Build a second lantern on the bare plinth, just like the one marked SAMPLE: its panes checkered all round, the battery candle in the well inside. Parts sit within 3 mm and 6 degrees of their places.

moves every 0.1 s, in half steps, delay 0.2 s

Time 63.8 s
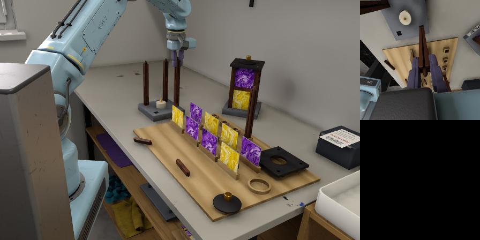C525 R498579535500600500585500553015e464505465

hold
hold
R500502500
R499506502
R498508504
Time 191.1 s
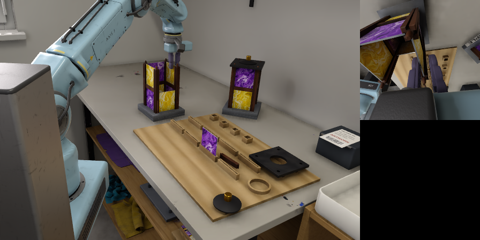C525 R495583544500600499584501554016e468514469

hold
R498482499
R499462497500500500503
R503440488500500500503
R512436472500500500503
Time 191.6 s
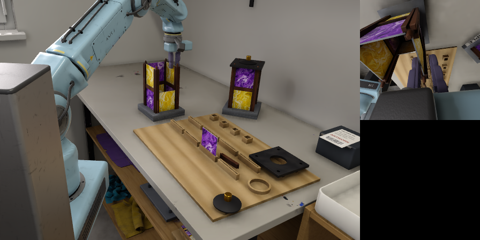C525 R494580544500600499584501554016e468513469

R527466444
R538512418498498499500
R543532407
R543534405500498500500
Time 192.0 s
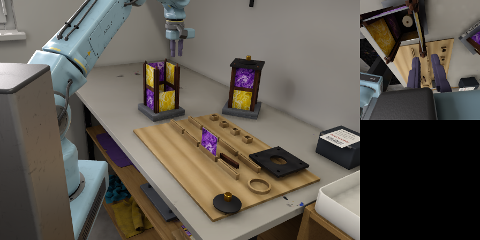C525 R499571535500600499584500554019e470502459

R543534405
R542536409500498500500
R543536407500496500500
R543534405
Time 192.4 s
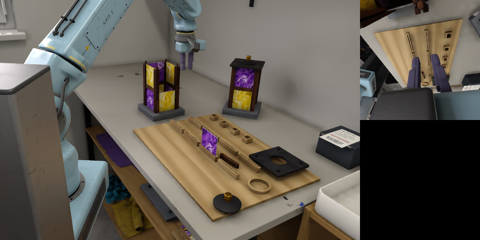C525 R508579514500600499584500555019e474494447

R543534405500498500500
R542534409500498500500
R543534407
R543534407500498500500
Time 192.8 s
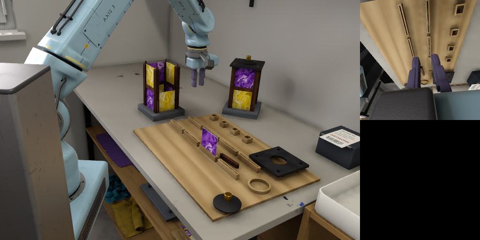C525 R518587493500600500582500557019e480490437

R543534407
R543536407500498500500
R544536408
R544536408500498500500
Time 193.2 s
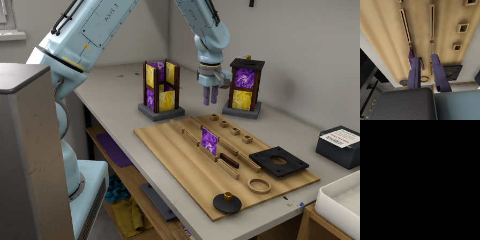C525 R527594473500600500582500558019e486489427

R542536409
R538538412500498500500
R533550429
R523562451
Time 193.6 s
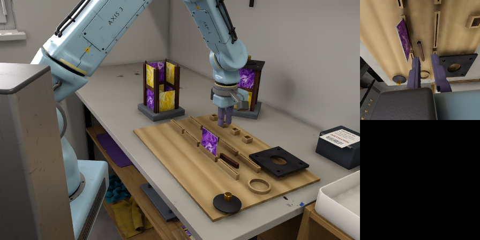C525 R537603453500600500581500559019e494491418

R511554474
R504536491
R501518498
hold
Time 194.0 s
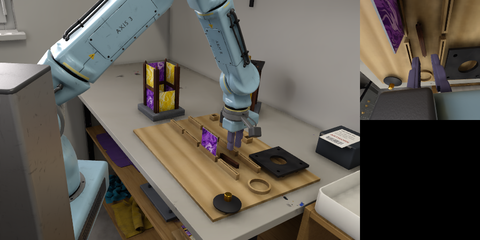C525 R541614443500600500580500559019e501497416

R500500500
R500500500
R500502500
R500512500
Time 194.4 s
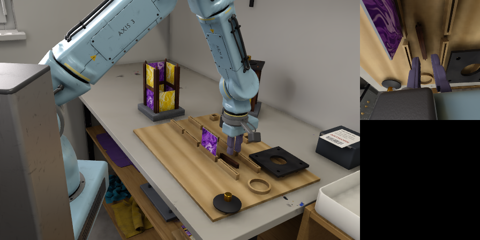C525 R541616443500600500580500559019e502498417

R497522501
R499528502500502500500
R499530502
R501526503
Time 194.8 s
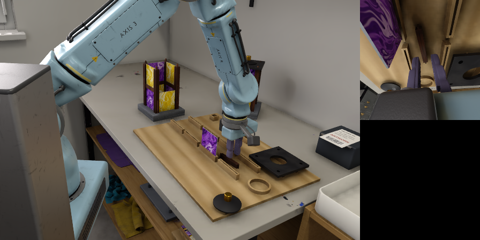C525 R541620443500600500581500559019e504500418

R502518501
R500510500
hold
hold
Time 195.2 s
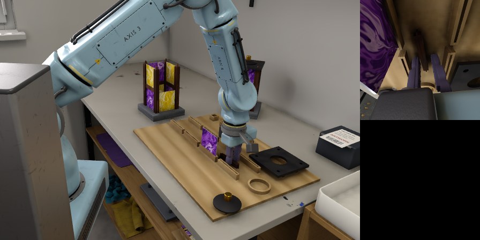C525 R541624444500600500581500559019e506503419

hold
R500500500500500500481
hold
hold
hold
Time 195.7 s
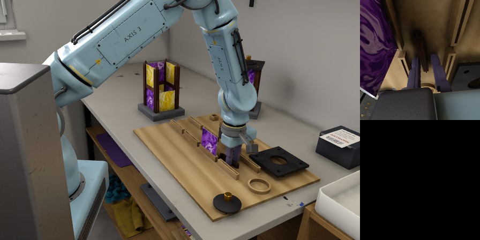C525 R541624444500600500581500559016e506503419

hold
hold
R500488500
R500468500
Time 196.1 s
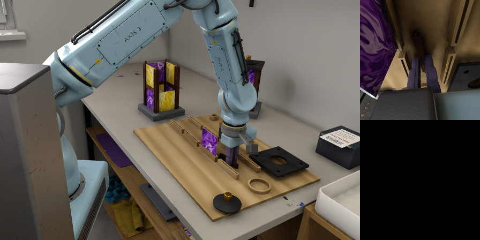C525 R541624444500600500581500559009e506503419

R499442502
R497418507500504500500
R486412522500512500500
R472426544501524503500
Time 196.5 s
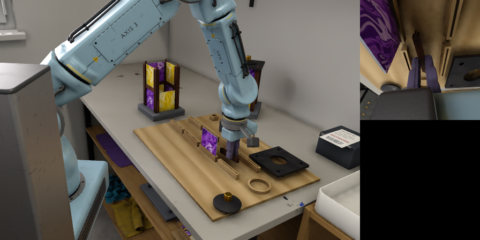C525 R541615444500600500581500558009e500496416

R462446562501532503500
R460464568502536501500
R456470570502538501500
R456474570502538501500
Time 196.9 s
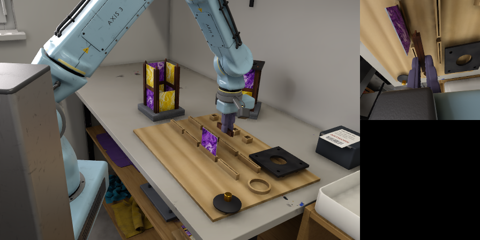C525 R534600455500600501591500541009e489488421

R457474569502536501500
R456472570502536501500
R458472571502538501500
R458472571503538499500
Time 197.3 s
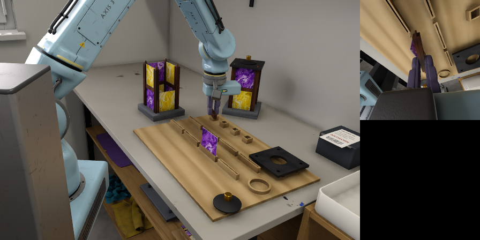C525 R524594470500600502599500514009e480486430

R456472570504538500500
R457472569502536501500
R459474569502536501500
R458474571503536499500
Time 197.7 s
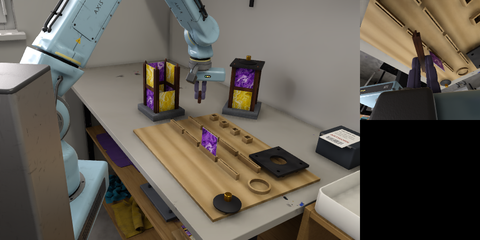C525 R515588485501600504599500484009e471485437

R457472569503538499500
R457472569503538499500
R459474569503536499500
R459474569503536499500
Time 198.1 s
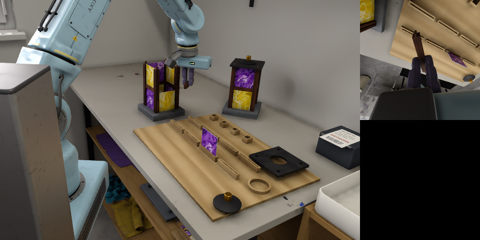C525 R506582501503600505590500457009e462486444

R456472570503538499500
R456472570503538499500
R459472569501536498500
R460474568500536500500
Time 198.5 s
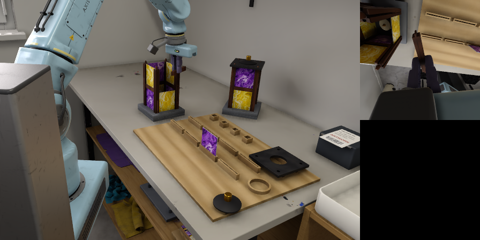C525 R496575516505600506574500433009e454489452

R465484555502530501500
R478502536503520499500
R490512518501510498500
R497514507
